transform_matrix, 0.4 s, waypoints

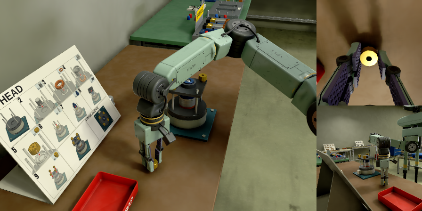R 678 113 32, 0 0 -100, -54 -84 0, 26. Base. Camera 451 713 643, 28 -79 -55, -95 -32 -1
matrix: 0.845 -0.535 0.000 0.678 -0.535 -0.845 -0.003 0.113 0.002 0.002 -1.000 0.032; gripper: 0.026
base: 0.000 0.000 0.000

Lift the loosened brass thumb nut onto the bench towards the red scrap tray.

matrix: 0.845 -0.535 0.003 0.678 -0.535 -0.845 -0.001 0.113 0.003 -0.001 -1.000 0.029; gripper: 0.040
